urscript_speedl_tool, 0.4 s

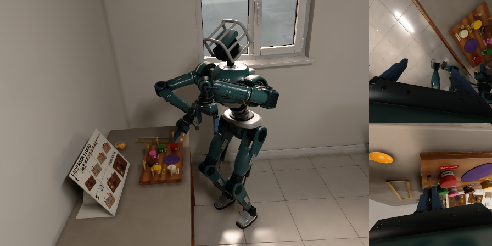R -145 938 1550, -63 76 -16, 25 0 -97, 8. L 52 666 1196, 0 100 0, -59 0 81, 110. Base. Camera 1017, -4 47 88, 100 9 0

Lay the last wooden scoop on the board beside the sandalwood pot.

speedl(in_tool([0.005, 0.000, 0.004, 0.00, 0.00, -0.01]), a=5) # right
rq_move(255) # right
speedl(in_tool([0.000, 0.000, 0.000, 0.00, 0.00, 0.00]), a=5) # left
rq_move(0) # left
set_base([0.000, 0.000, 0.000])
